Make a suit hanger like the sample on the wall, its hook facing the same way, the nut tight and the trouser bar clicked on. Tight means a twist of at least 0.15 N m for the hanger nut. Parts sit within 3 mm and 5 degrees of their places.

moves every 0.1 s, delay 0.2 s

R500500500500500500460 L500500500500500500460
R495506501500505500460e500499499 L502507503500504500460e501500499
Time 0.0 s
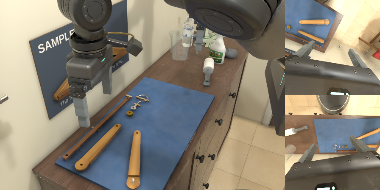C535 R549595464500600500473500404110e567525523 L475590365500600500473500404110e528521332

R487515502500512500460e500498498 L506519508500511500460e501501497
R475527504500522500500e499497494 L510536516500521500462e496507494
R464538505500531500460e495498489 L514551522500529500500e488518492
R456546507500539500460e486508487 L516561526500535500500e482527494
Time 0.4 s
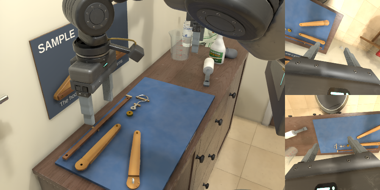C535 R544601465500600500460500409080e567524522 L477596368500600500461500408064e528521331

R453549508500541501460e477523490 L516564526501536500500e479530499
R453550508500542501469e472535493 L516564526501537500500e478532504
R453550508500542501500 L518565528501537500500e475539508
R453550508500542501500 L518564528500537500500e474542512
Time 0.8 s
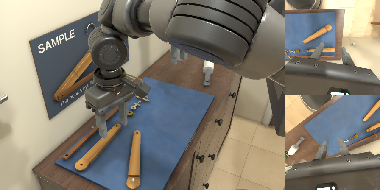C535 R527619467501600500419501441022e559531517 L483620377500600500423500436055e520532331

R453551508500542501500 L517563527500536500500
R454550507500542501500 L515557524500533500500
R455549507500541501500 L513549521501528500500e483534517
R460544506500537501500 L511537517501522500500e487531512
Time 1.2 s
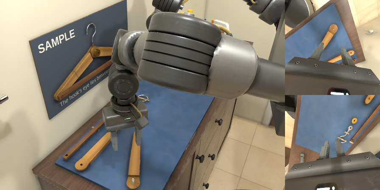C535 R507640471501600500400501500020e549548513 L490647389500600499401500484055e511547337

R466537505501531501500 L508526511501516500500
R474528504501524501500 L506516507500510500500
R481520503500517501500
R489512502500511501500
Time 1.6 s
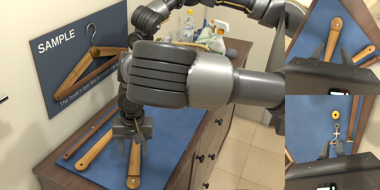C535 R495654473501600500407501537020e543562506 L493657393500600500400500504055e507556341

R495506501
hold
hold
L500500500
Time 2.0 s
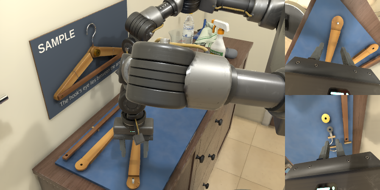C535 R493656473500600500410500544020e541565504 L493657393500600500400500504055e507556342

hold
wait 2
R501507500500502500500 L500508500
R503515500500503500500 L501517500
R503521500500504500500 L500523500
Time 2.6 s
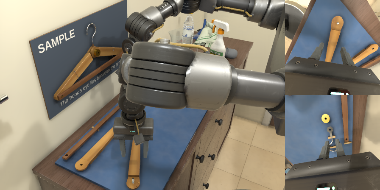C535 R493656473500600500410500544020e541566504 L493657393500600500400500504055e507557342

R501520500 L499522500
R501517499 L500518500501501500500
R501512500 L501513500501501501460
R501509500 L501507500500500501460
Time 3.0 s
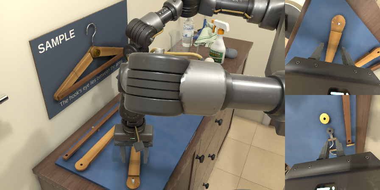C535 R493664473500600500412500547020e541571504 L493666393500600500400500504055e505563343

R500506500 L500502500500500500460
R500503500 L500500501500500500463
R500502500
hold
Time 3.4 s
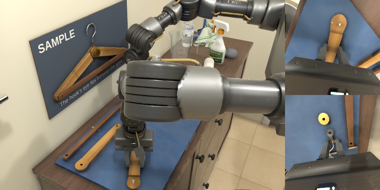C535 R494666473500600500412500547020e541572504 L494667393500600500400500504032e505564343

R500502500499500500480
hold
hold
R500502500500500500500
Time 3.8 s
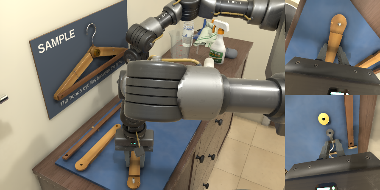C535 R494666473500600500412500548020e541573505 L494667393500600500400500504032e505564343

hold
hold
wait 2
R500492500 L500488501
R501481501 L502477505
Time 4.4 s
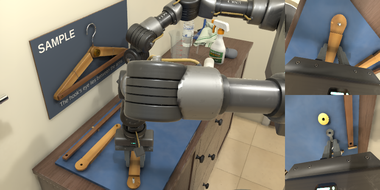C535 R494666473500600500412500548007e541573505 L494667393500600500400500504032e505564343

R503472507 L508476521e502482515
R509473516 L517485538500501500500e499488534
R516482529 L522493552500502500500e498495547
R520492539 L524497557500503499500e498500551
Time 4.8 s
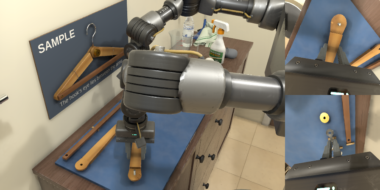C535 R495658475500600500412500547007e542567508 L496660400499600500400499504032e506559348

R521500540 L524500557500503499500e501503553
R518500533 L524500557e504503554
R515500524 L525500556501502500500
R510499517 L524498555501502500500
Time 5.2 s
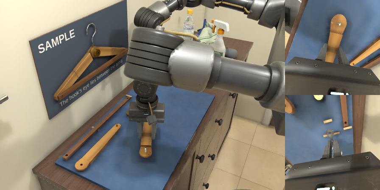C535 R502657489500600499412500548007e549564523 L505660422500600500400500508032e506559369

R505500510 L524499555500502500500
R502500504 L523500554500502500500
L521500549e517503547
L518501541501502501500
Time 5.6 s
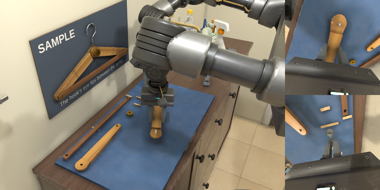C535 R505656494500600499412500548007e551564527 L515660443500600500401500510032e510562389

L512507528
L507514516
L502516507
L500514502
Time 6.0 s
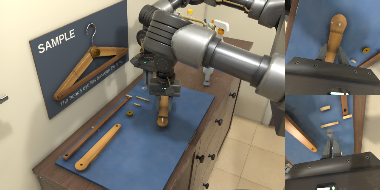C535 R505656494500600500412500548007e551564528 L520663456500600500401500512032e515564401

L500510500500500500500
L501507500
hold
L500501500
